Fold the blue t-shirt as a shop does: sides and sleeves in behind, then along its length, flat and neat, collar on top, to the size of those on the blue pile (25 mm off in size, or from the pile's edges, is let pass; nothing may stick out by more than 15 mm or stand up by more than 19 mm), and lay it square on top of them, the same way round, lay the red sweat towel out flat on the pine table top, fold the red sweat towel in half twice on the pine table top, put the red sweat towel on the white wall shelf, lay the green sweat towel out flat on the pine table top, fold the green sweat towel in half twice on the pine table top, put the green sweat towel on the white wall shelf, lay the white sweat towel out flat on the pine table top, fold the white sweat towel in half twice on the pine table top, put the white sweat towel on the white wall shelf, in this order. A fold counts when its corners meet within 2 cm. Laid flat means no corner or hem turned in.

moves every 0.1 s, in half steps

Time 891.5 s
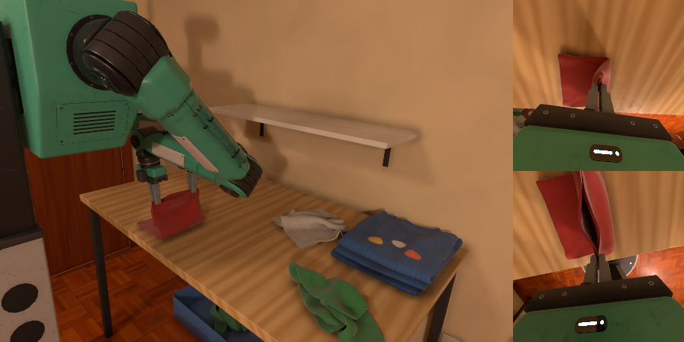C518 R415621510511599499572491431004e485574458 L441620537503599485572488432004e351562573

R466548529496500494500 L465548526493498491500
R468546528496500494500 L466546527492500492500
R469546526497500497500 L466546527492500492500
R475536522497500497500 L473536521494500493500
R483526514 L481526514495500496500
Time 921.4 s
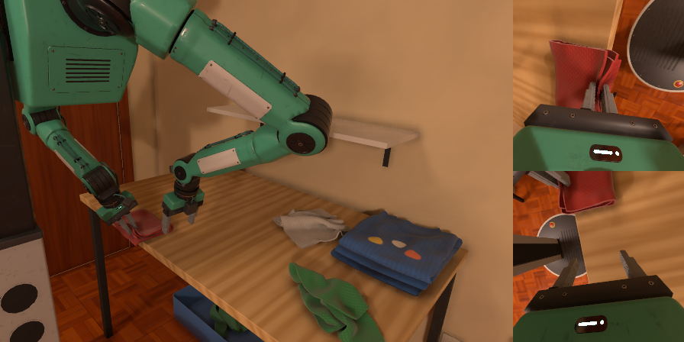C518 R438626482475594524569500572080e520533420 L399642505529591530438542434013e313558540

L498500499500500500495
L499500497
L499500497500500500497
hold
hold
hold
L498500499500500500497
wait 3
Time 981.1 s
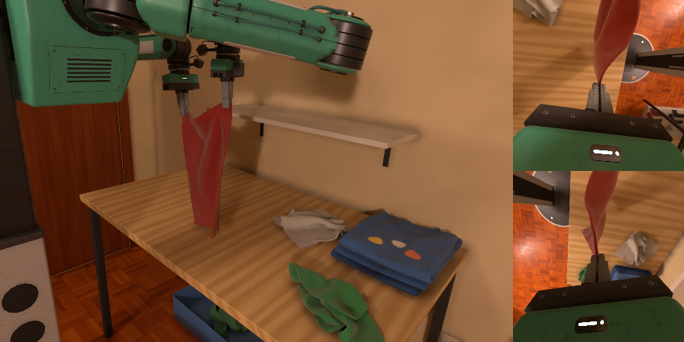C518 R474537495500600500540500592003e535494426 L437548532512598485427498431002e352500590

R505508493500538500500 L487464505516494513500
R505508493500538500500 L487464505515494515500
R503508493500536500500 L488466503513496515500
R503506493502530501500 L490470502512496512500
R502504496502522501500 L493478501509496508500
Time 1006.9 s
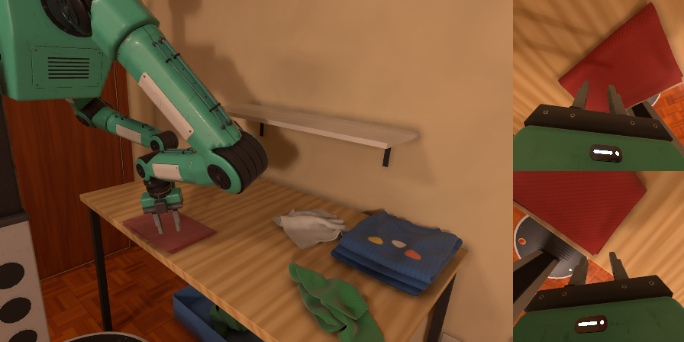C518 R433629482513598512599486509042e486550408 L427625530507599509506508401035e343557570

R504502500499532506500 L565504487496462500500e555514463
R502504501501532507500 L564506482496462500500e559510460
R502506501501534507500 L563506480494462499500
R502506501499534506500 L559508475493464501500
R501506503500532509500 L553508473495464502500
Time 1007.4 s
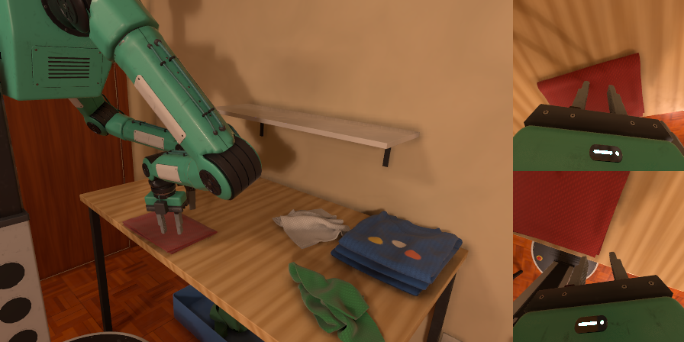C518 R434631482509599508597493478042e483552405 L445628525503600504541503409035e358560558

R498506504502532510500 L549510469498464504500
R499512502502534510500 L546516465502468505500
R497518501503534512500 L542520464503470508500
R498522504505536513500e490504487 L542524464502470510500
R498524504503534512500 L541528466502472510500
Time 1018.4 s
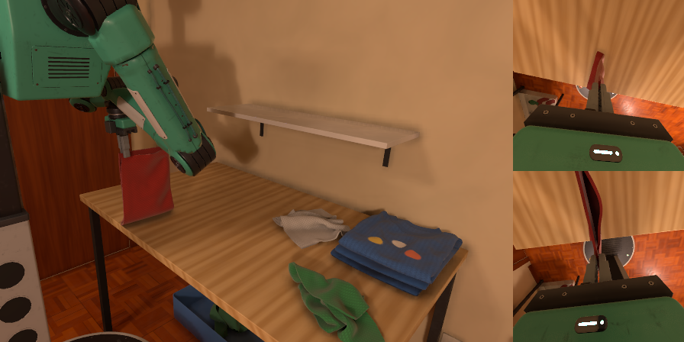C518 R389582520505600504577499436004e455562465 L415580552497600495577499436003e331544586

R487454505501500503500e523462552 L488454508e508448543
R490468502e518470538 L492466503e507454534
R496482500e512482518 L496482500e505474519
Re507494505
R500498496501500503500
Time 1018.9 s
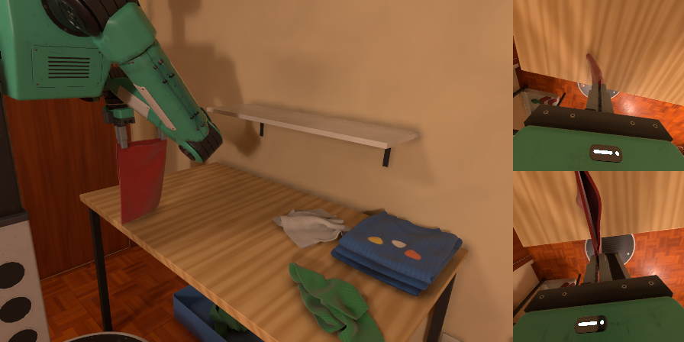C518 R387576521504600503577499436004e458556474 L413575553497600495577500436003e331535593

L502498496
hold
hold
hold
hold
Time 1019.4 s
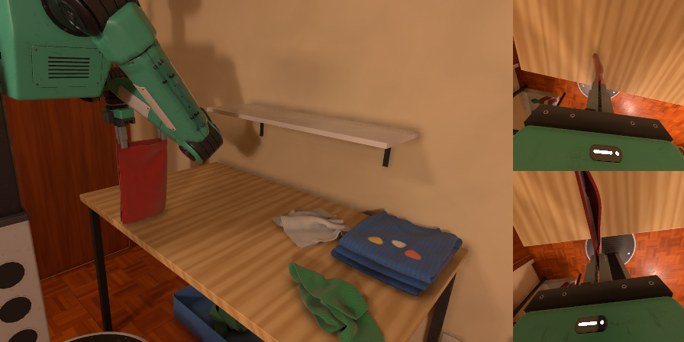C518 R387576521503600504577500436004e459556473 L413575553497600495577500436003e332535593

hold
hold
hold
hold
hold
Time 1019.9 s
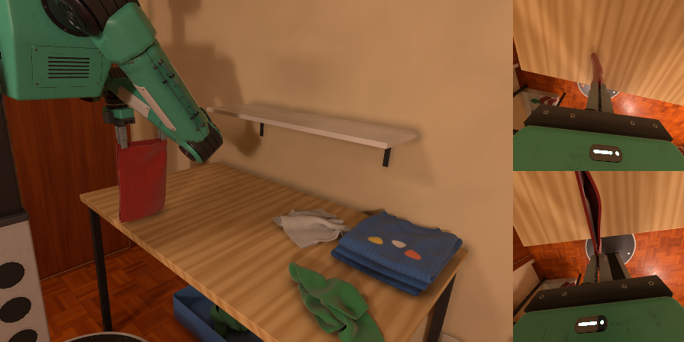C518 R387576521503600504577500436004e459556473 L413575553497600495577500436003e332535593

hold
hold
hold
hold
hold
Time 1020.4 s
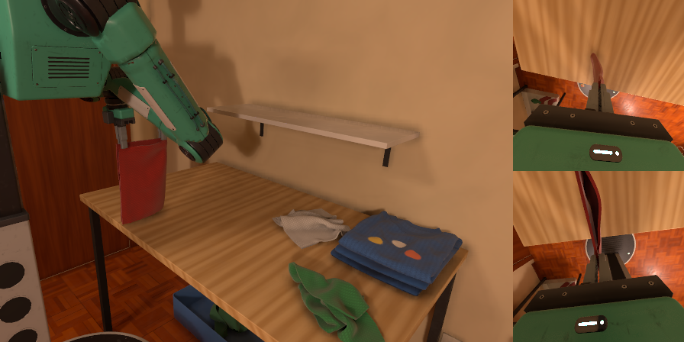C518 R387576521503600504577500436004e459556473 L413575553497600495577500436003e332535593

hold
hold
hold
hold
hold
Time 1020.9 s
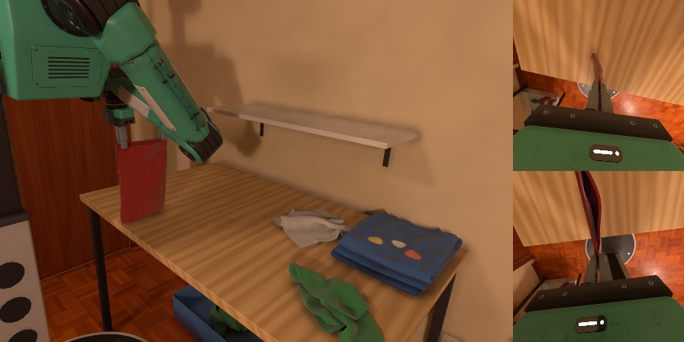C518 R387576521503600504577500436004e459556473 L413575553497600495577500436003e332535593

hold
hold
hold
hold
hold
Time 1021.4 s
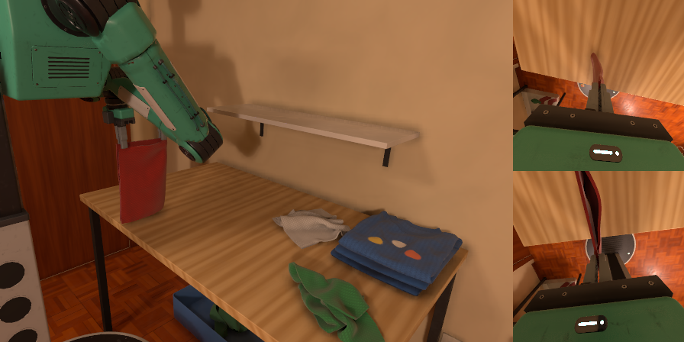C518 R387576521503600504577500436004e459556473 L413575553497600495577500436003e332535593

hold
hold
hold
hold
hold
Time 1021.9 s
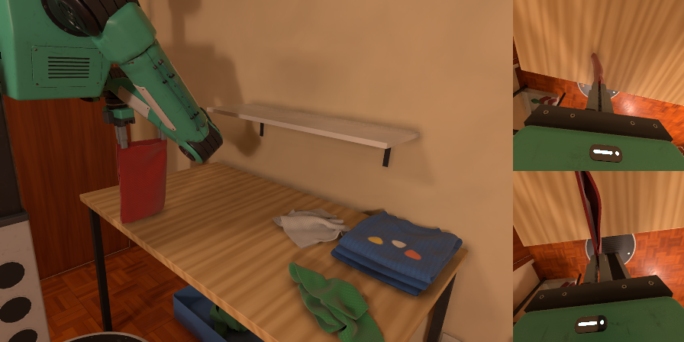C518 R387576521503600504577500436004e459556473 L413575553497600495577500436003e332535593

hold
hold
R511496494e517492501 L512496492502502501500
R524494491500502500500e533484499 L525496487
R538494484e551474494 L544494480502502501500e551496498
R549494478502504501500e564466489 L555494474500504500500e566480505
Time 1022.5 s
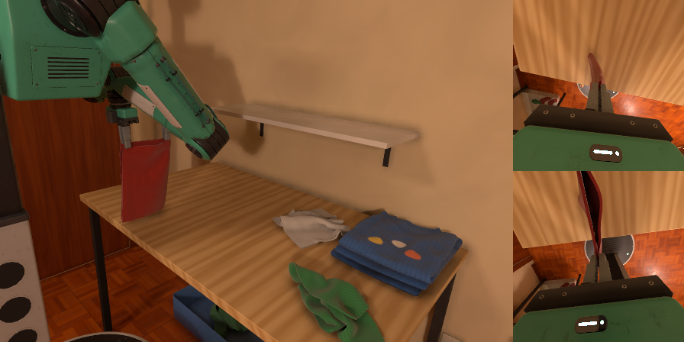C518 R392575520504600503576499435004e465553473 L418574551496600496576500436003e338535592

R552492475502504501500e570462485 L558492471500504500500e567482501
R551492474499504502500e568458484 L555492469500504500500e564494489
R547494472499504502500e567456481 L554494467501504498500
R546496470500504500500e564456478 L551494468501504498500
R547496468500504500500e563452475 L548496464
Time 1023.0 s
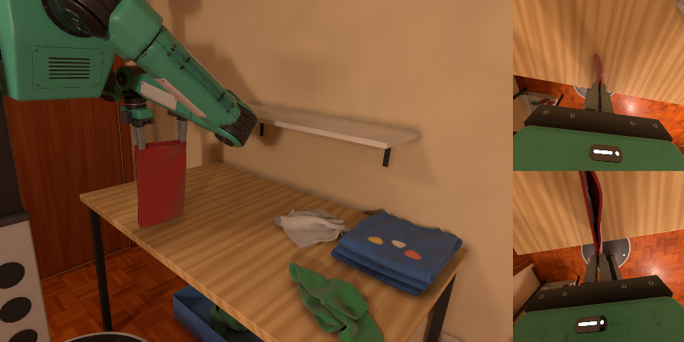C518 R405574513503600504574500433004e483541468 L434573543496600496574500433003e356534589

R546496465500504500500e560450472 L547496462500504500500
R543496462500504500500e557452468 L548498460e559492480
R542498459e549466458 L544498458e559474489
R541498457e542478444 L543498457e557478485
R541498457 L543498457501502498500
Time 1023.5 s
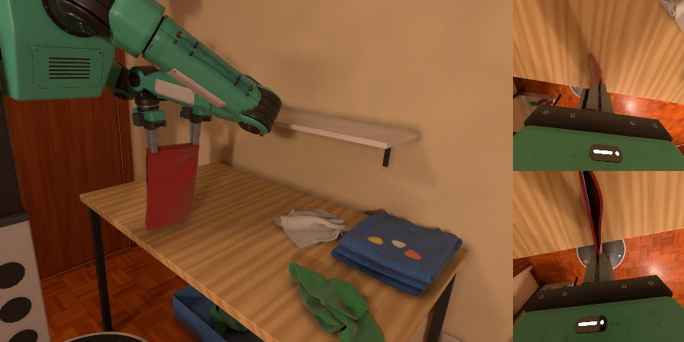C518 R418574503504600504572500431004e497531458 L447573532496600496573500431003e371530584

R541500457 L543500456
R543502456 L543500456
R543502456 L543500457
R541502457 L542500459
R533502464 L532500466
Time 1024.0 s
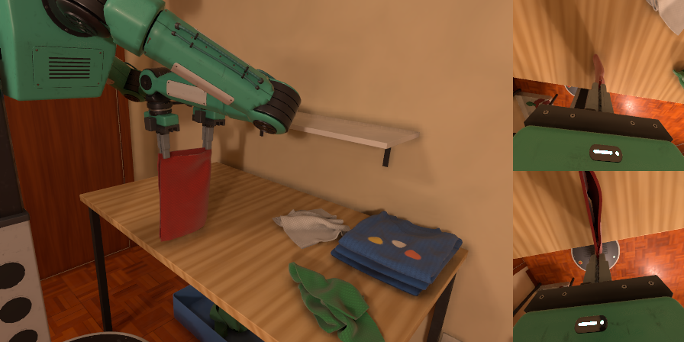C518 R430575491504600504572500431004e505527439 L459573520496600496572500431003e385531574

R522500475 L521500477
R509498489 L509500489
R501498498
Re504492500
hold
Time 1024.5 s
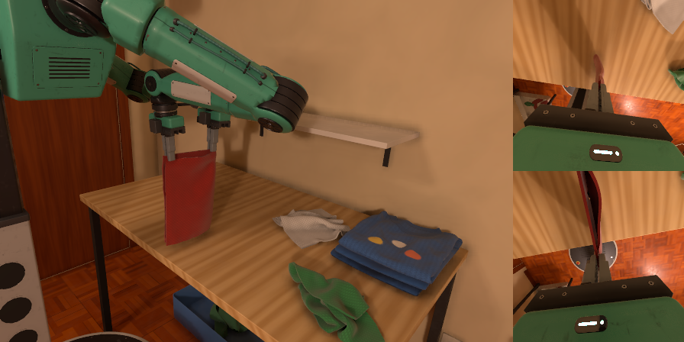C518 R434575488504600504572500431004e507524433 L462574517496600496572500431003e388531571

hold
hold
hold
R494498499
L495498502
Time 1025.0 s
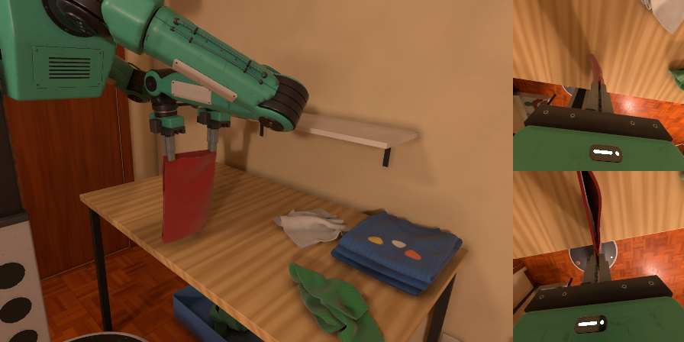C518 R434575488504600504572500431004e507524433 L462574517496600496572500431003e388531571

hold
hold
hold
hold
hold
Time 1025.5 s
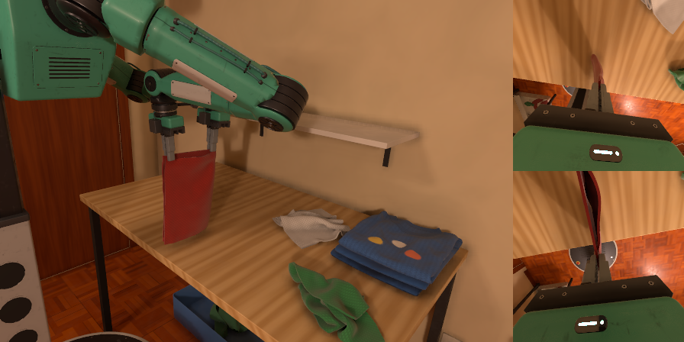C518 R433575488504600504572500431004e507524433 L462574517496600496572500431003e388531571

R496498500
hold
R489504506 L491502507
R481510514 L483508514
R473516523 L472516525
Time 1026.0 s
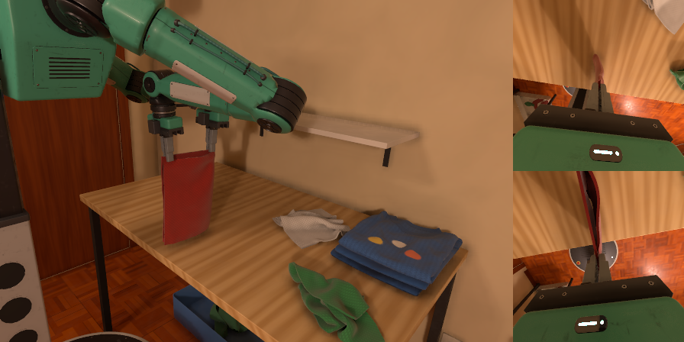C518 R432576489504600504572500431004e506526436 L461575518496600496572500431003e386532572

R465518530 L464518532e464504528
R459516534498502499500 L461516533499500497500e459504530
R459514534497502497500 L459514534497500497500e451506531
R459512534497500497500 L459514534497500497500
R461512535497500497500 L461512535497500497500
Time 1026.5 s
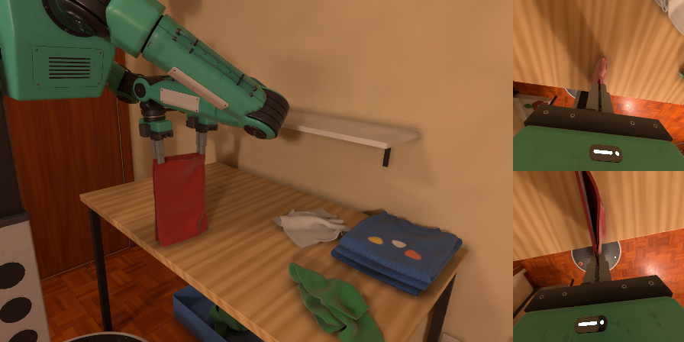C518 R422581498506600501572497431004e499533450 L451580528498600494572497431003e373533580

R461512535497500497500 L461512533497500497500
R461514533497500497500e464512556 L461514533495500496500
R461516533497500497500 L461516533495500496500
R462516532497502497500 L462514532495500496500
R462516532495502496500e467500555 L462516532497500497500
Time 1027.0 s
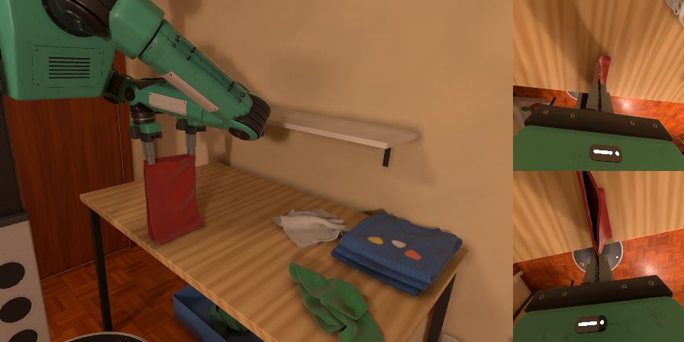C518 R412585508509600498572492431004e489537465 L441584537502600490572492431003e358535587

R464518532496500494500e472484564 L462520532497500497500
R467522531e470490554 L465524530497500497500
R466526529497500497500e465504539 L468526529495500496500
R468528528 L468528528
R468528528499502497500 L468528528499500497500
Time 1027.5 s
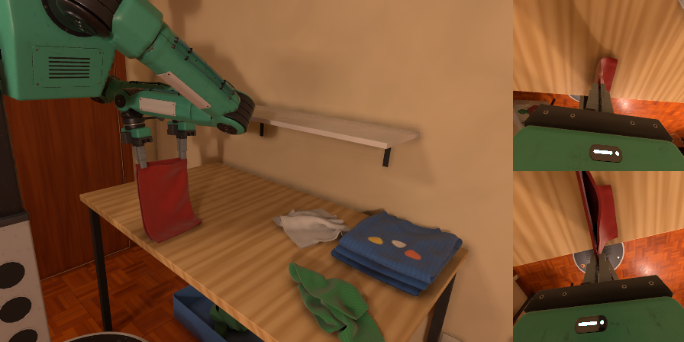C518 R403592517513599495571487431004e479537478 L432591546505599487572487432003e344536591

R469534526 L467534525
R472538525500500500500 L470536524
R476540520 L475540522
R479542517502500501500 L477544518
R483544514505500504500 L481544514503500503500e490504498
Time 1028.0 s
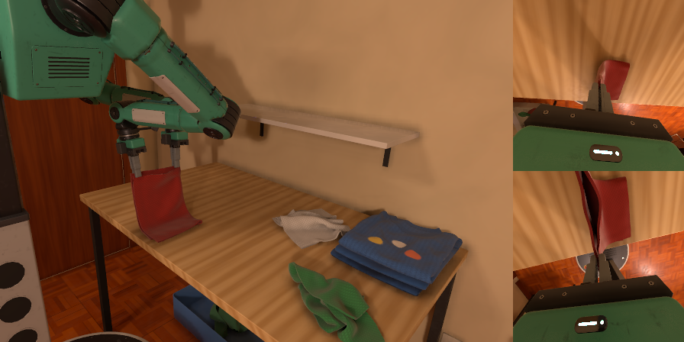C518 R396603524513599494571486431004e470542482 L424602553506599487572487432003e334537591

R484546513506500507500 L484544513506500507500e503504497
R490540509506500507500 L490540509508500506500
R494530504507500505500 L494530504507500505500
R498516499 L496514500
R499504497e503496503 L497504497
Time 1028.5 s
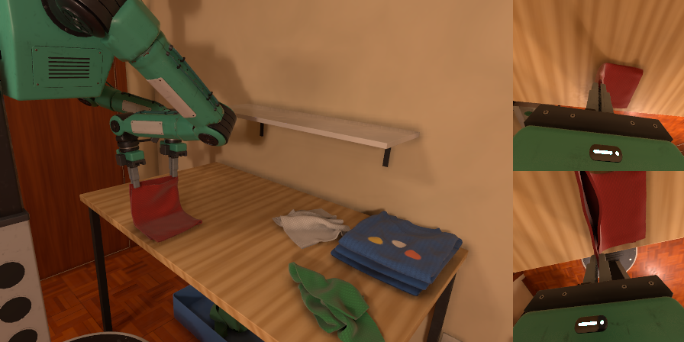C518 R393612526509600499572493431004e468546480 L421611556501600492573493432003e334539590

hold
hold
hold
hold
R502498496 L503496497
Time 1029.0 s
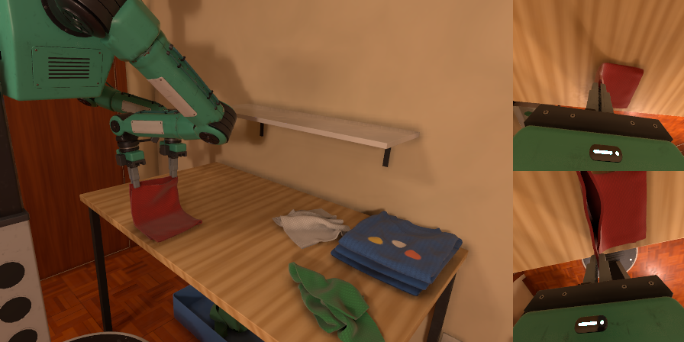C518 R393612526509600499572493431004e468545481 L421611556501600492573493432003e334539590

R504498495 L504496495
hold
hold
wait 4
L502498496
R502498495 L504498495 B500502500
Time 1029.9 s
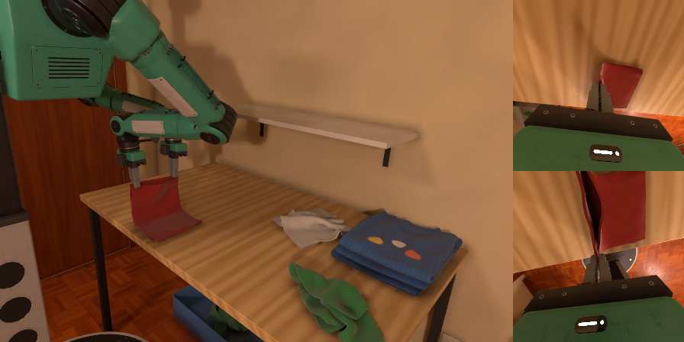C518 R393612526509600499572493431004e469545480 L422611556501600492573493432003e335539589

R507498490 L508498492 B500504500
R509500489 L508498491 B500506500
R510500487 L510500487 B500508500
R513498484 L513500484 B500510500
R516498483 L514498482 B500512500
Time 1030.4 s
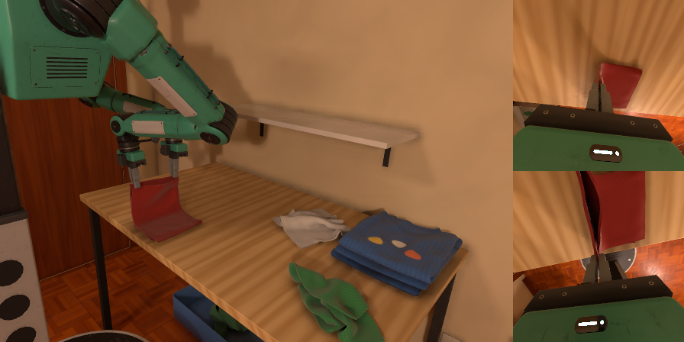C518 R393612526509600499572493431004e469545480 L422611555501600492573493432003e335540591

R517498481 L517498481 B500513500
R520500480 L520498480 B500514499
R520500478 L520498478 B500514499
R522498475 L521498477 B501515500
R522498475 L521498477 B501516500
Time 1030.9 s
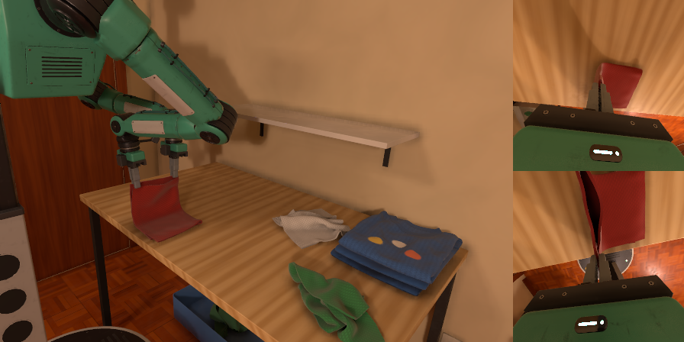C518 R393612526509600499572493431004e469544480 L422611555501600492573493432003e336542593

R523498477e524490484 L524498475 B500517500
R520498478e524488484 L521498477 B500516500
R519498478 L519498478 B500515500
R520500478 L520498478 B500514500
R520500480 L520498480 B500513499
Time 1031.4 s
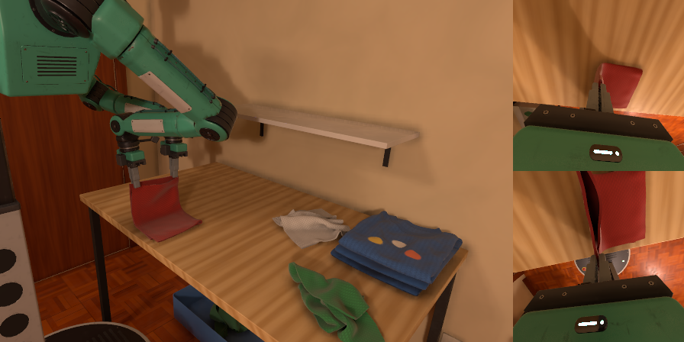C518 R393612526509600499572493431004e468542481 L422611556501600491573493431003e337544596

R516498483 L516498483e522498494 B500512499
R513498484 L513498484 B500511500
R513498486 L511498485 B500509500
R509498489 L507498488 B500507500
R507500490 L507498490 B500505500
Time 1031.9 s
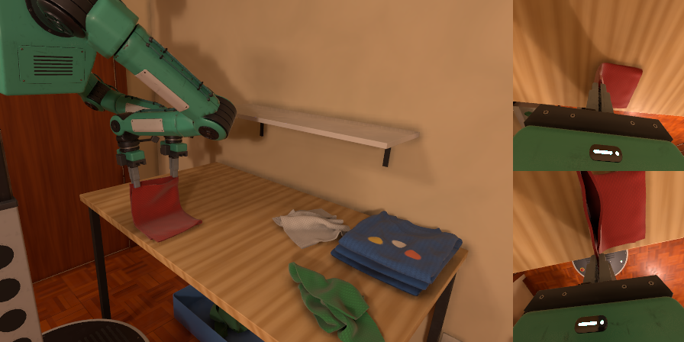C518 R393612526509600499572493431004e468541480 L422611556501600491572493431003e337544598

R503500493 B500503500
hold
hold
R493504501498500499500 L493504501498500499500
R485510504498498499500 L483510504497498497500
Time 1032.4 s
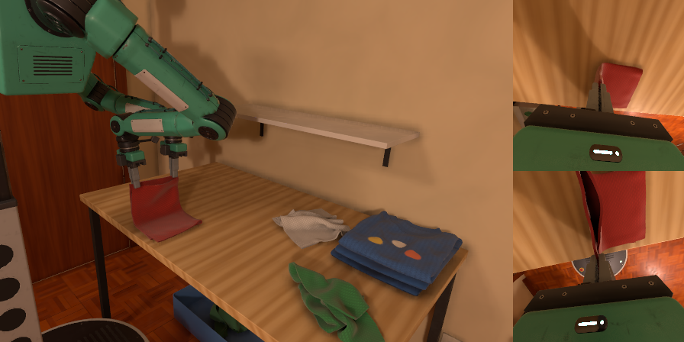C518 R393613526509600498572492431004e467542481 L422611556501600491573493432003e336545598

R477518507496498498500 L474516510496496494500
R472522510495496498500 L468522512496496494500
R470524509495496498500 L466524513494496493500
R470524509496496498500 L466526513494496493500
R472526510496496498500 L468524514494496493500
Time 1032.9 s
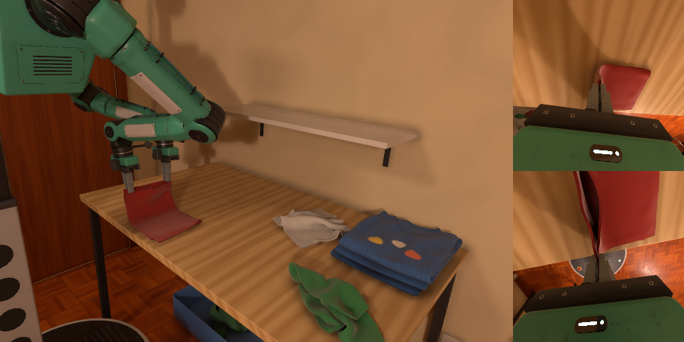C518 R386619529511599494574488434004e459546486 L414618560507599487574486435003e324546600

R472526510495496498500 L467526512494496493500
R473526508495496496500 L467526512494496493500
R474524509495494496500e466508527 L467526512494496493500
R474526509496494494500e464506528 L468526514495494491500
R474526509498496495500 L468526512493494491500
